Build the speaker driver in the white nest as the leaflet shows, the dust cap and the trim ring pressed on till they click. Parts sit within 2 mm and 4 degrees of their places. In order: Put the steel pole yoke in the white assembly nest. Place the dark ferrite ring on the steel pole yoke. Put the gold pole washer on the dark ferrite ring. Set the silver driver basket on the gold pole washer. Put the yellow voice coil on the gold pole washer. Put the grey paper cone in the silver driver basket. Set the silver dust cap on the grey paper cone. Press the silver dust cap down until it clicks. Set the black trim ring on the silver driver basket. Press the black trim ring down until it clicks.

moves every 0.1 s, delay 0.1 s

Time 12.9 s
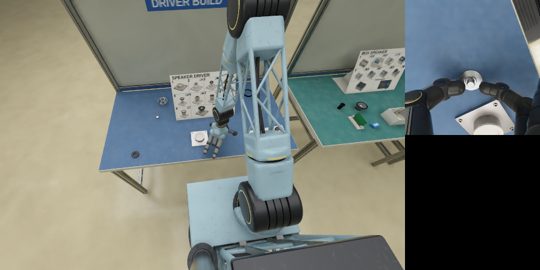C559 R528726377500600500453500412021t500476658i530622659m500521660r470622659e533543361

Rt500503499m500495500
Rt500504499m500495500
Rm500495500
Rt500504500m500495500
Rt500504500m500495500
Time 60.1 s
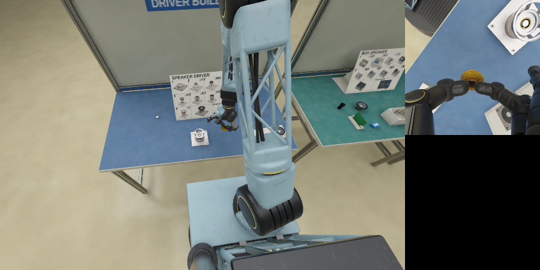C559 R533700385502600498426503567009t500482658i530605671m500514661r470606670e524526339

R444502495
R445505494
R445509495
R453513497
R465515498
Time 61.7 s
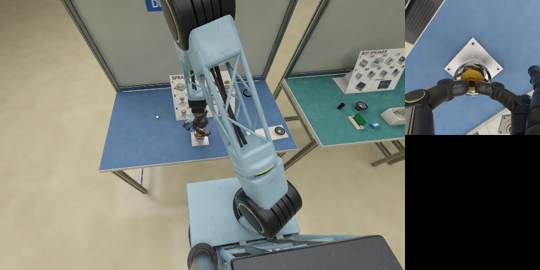C559 R498711383502600498426503567009t500482658i530605671m500514661r470606670e500535339

R500505500e497504503
R500504500e500503503
R500503500
hold
hold
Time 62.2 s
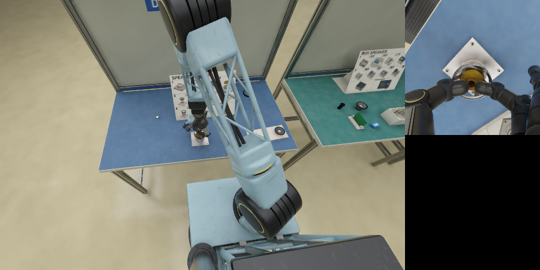C559 R498713383502600498426503567009t500482658i530605671m500514661r470606670e498537340

hold
Rt500502499m500497499
Rt500500499m500499500
Rt500499500m500501500
hold
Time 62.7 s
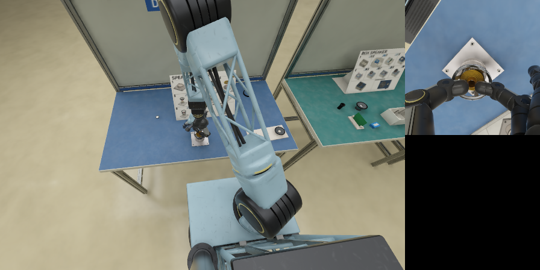C559 R498713383502600498426503567009t500482658i530605671m500514661r470606670e498537340

Rt500498500m500502500
Rt500498500m500502500
Rt500497500m500504500
Rt500498500m500503500
hold
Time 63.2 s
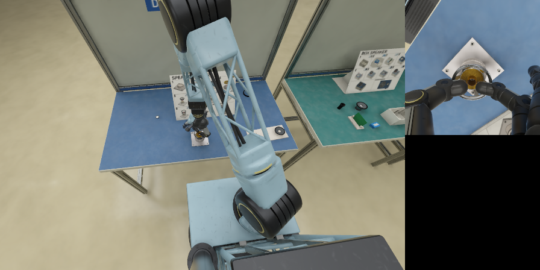C559 R498713383502600498426503567013t500480658i530605671m500516661r470606670e498537340

hold
hold
hold
R501493500t500498500i500504498m500504500r500503498
R502485500t500494500i500511493m500509500r500511493
R509480501t500491500i500514490m500510499r500513491
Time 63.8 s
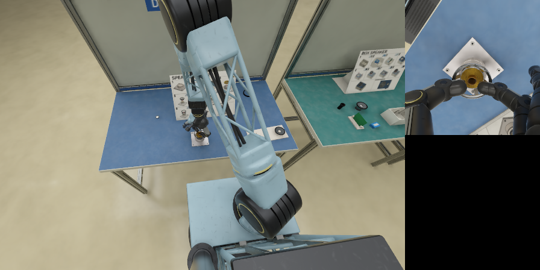C559 R498712383502600498426503567018t500478658i530607670m500519661r470607670e499536339

R519480502t500489500i500513490m500511499r500512491
R533482504t500488501i500510492m500511501r500509493
R543485504500501500500t500488506m500511506r500506495
R550488504t500488511i500504497m500511511r500504497
R554491504t500489514m500511515
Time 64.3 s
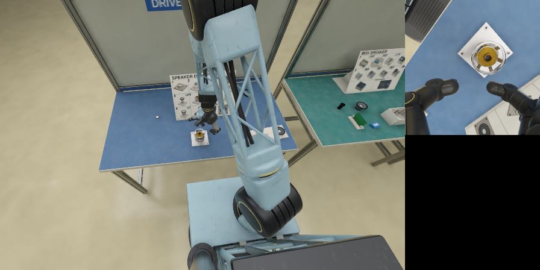C559 R512702384502600498426502567050t500463661i530623658m500536663r470623658e508529336

R556493505t500490513r500501499
R557495505500501500500m500506507e532495507
R556497505m500503503
R555498505
R556498506
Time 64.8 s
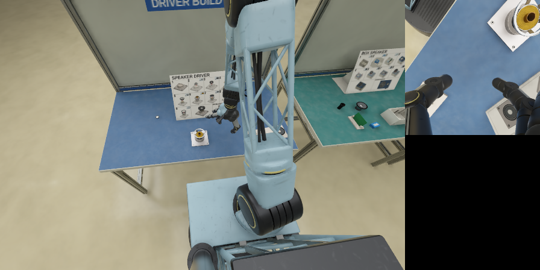C559 R541700387501600498426502568074t500450676i530625657m500548678r470624657e526526340

R557498506501501500500
R557497505t500500499
R557497504t500499500
R557499504t500499500e531503506
R557501504500501500500e531506507
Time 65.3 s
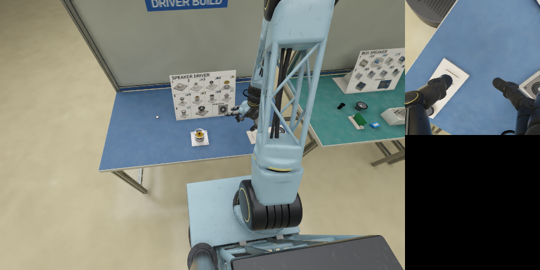C559 R570698390501600499427501568075t500450676i530625657m500548678r470624657e546525343

R556502504
R556502505
R555503505501501500500
R555504506
R554505505
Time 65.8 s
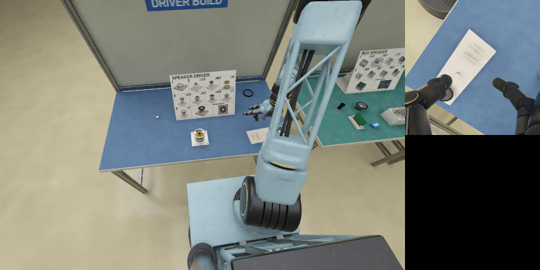C559 R598700392500600500428500569075t500450676i530625657m500548678r470624657e563529346

R553507505e529514509
R551509505
R549511505
R542513503501501500500
R531514502
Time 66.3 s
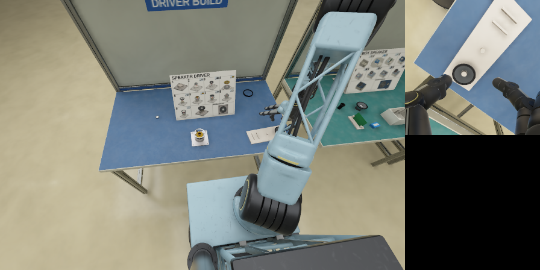C559 R625704395500600500428500570075t500450676i530625657m500548678r470624657e580536350

R516515501
R505515502500500499500
R500510501
hold
hold
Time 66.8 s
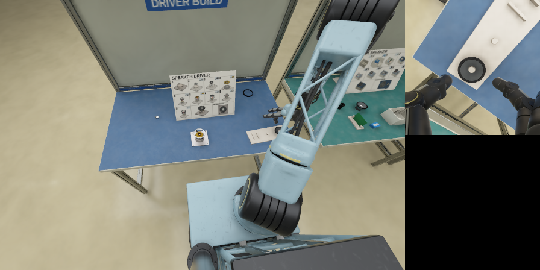C559 R631711395500600500429500570075t500450676i530625657m500548678r470624657e587543353

hold
hold
Rt500493502m500506502
Rt500479504m500520503
Rt500465502m500529502
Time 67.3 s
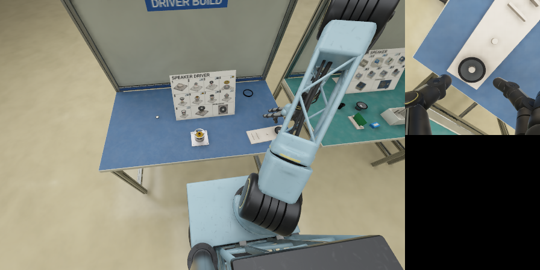C559 R631710395500600500429500570081t500447677i530625657m500551679r470624657e587542354

Rt500467499m500535498
Rt500474496m500525497
Rt500487497
Rt500493498
hold
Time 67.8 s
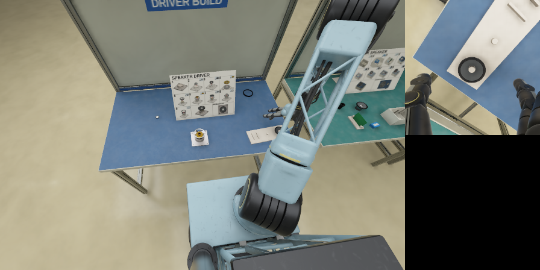C559 R631710395500600500429500570152t500409677i530625657m500590678r470624657e587542354

Rt500500499m500498500
R500502499t500504500m500495500
R501504499t500508500m500492500
R501506499t500510500m500490500
R501506499t500511500m500490500
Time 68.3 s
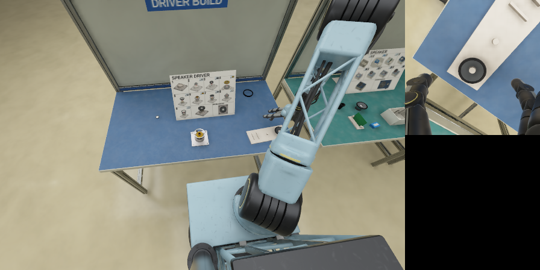C559 R631711395500600500429500570146t500414676i530625657m500583679r470624657e588543354

R500509499t500509499m500489499
R499511500t500507499m500489499
R499513500t500506500m500489500
R500513500t500506500m500490500
R500514499t500507500m500489500
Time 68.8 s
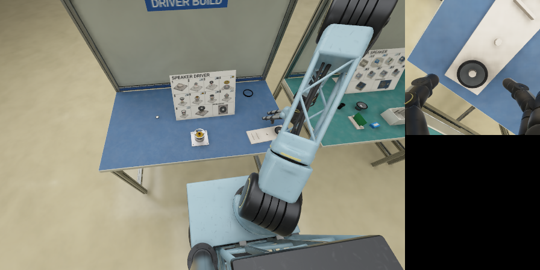C559 R631717395500600500429500570118t500426676i530625657m500566678r470624657e590546356

R500513499t500508500m500489500
R500510499t500509500m500488500
R500507500t500509500m500495500
R500504500t500509500m500495500
Rt500509500m500496500
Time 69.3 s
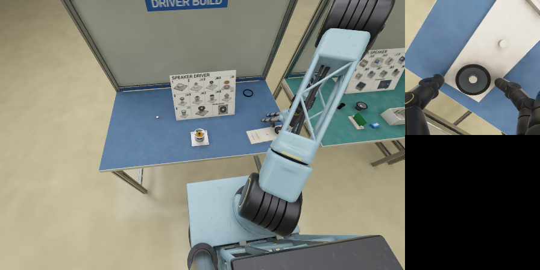C559 R631722395500600500429500570093t500436676i530625657m500552678r470624657e592550358

Rt500509500
Rt500509500m500496500
Rt500509500m500495500
Rt500509500m500495500
Rt500510500m500495500
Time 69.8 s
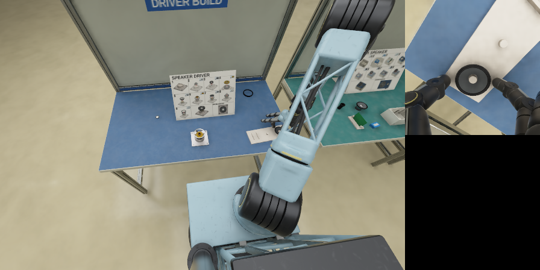C559 R631722395500600500429500570075t500448676i530625657m500547678r470624657e593550358

Rt500504500m500495500
Rt500505500m500496500
Rt500502499i500499501m500495499r500498502
Ri500497503r500495505
Rt500503499i500495504r500493506
R500502500i500495504m500496500
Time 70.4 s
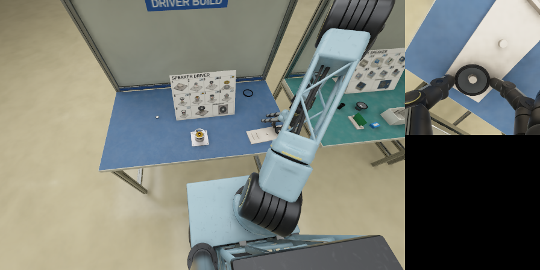C559 R631722395500600500429500570064t500455676i530624658m500542678r470623658e593550358

R500503500r500497502
R500503500i500495504r500497502
Ri500495504m500497500r500496503
Ri500506495m500501501r500508494
R500500500t500502501
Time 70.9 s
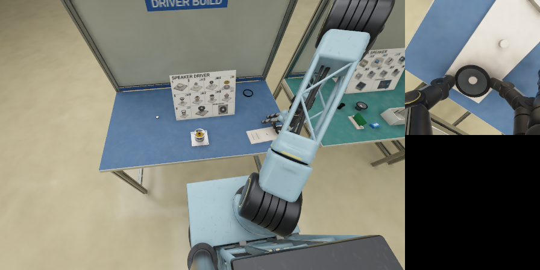C559 R631723395500600500429500570060t500456675i530616664m500540678r470616664e593551358

hold
hold
Rm500501500r500502498
hold
hold
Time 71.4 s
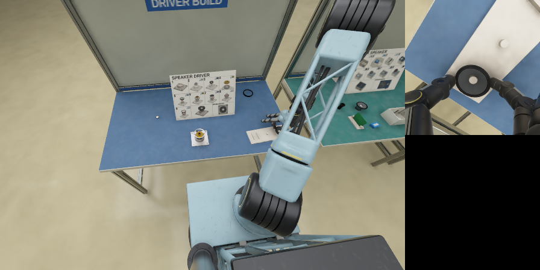C559 R631723395500600500429500570060t500457676i530624657m500540678r470623659e593551358

R499500501501500501500t500500499m500504500r500503497
R499499502t500496499m500508500
R499499502t500493499m500509500
Rt500492500m500505500
Rt500495500
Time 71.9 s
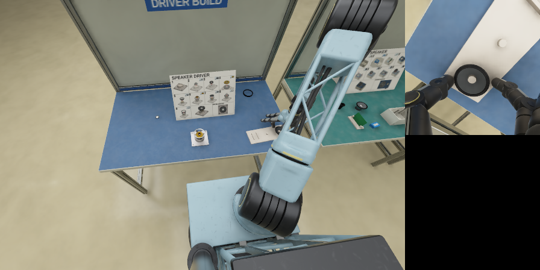C559 R631723395499600501429499570072t500453676i530624657m500547678r470622659e594550358

Rt500498500
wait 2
R500500499
Rt500502500m500498500r500502498
Rt500505500m500495500
hold
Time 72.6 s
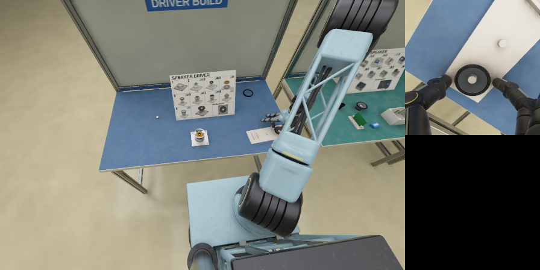C559 R631723395499600501429499570075t500449676i530624657m500548678r470622659e594550357

Rt500505500m500495500r500503497
Rt500505500m500496500
Rt500503500i500498502m500496500r500502498
Ri500496503r500500499
Rt500502500i500495504m500495500r500499501
Ri500496503m500495499
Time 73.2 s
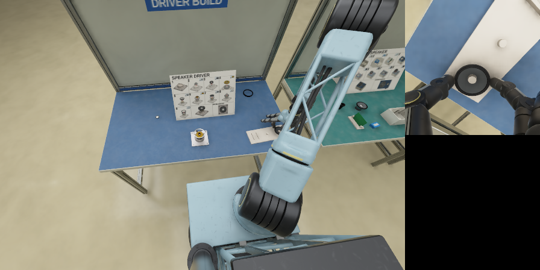C559 R631723395499600501429499570064t500455676i530621660m500542678r470619662e594550357

Rt500503499i500494505r500501499
Ri500494504m500496499
hold
R500495500t500503500i500497502r500498502
R499489499r500496503
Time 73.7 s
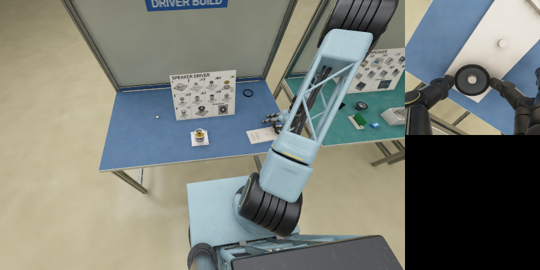C559 R631723395499600501429499570063t500455675i530613665m500542678r470619662e594550357

R497481499
R492476498r500499500
R479472498r500499500
R465472496r500498501
R454477495
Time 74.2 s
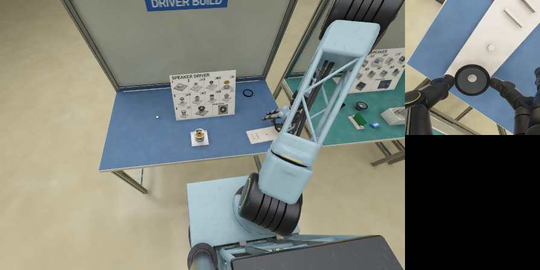C559 R625712394499600501429498570063t500455676i530613666m500542678r470615665e588543353

R449482495
R446486494e463482493
R445487494e462483492
R444489494e463485492
R444490495e463487492
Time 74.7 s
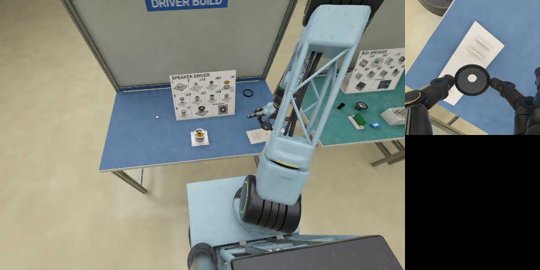C559 R599703391500600501429499570063t500455676i530613666m500542678r470613666e571531348

R443490496e463488491
R441491496e462489491
R441493496e463491491
R442494495e463493490
R443495495e465494490
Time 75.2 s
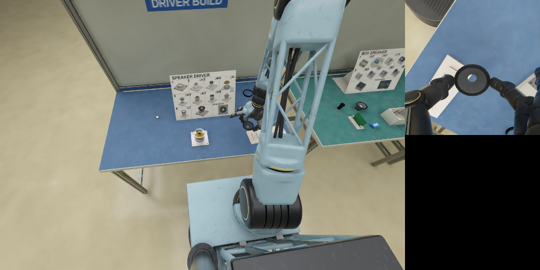C559 R569699389500600501429499570063t500455676i530613666m500542678r470613666e551525343

R443496494e465495490
R443497495e466497491
R443499495e466498491
R443500493e466499490
R442501493e465501490
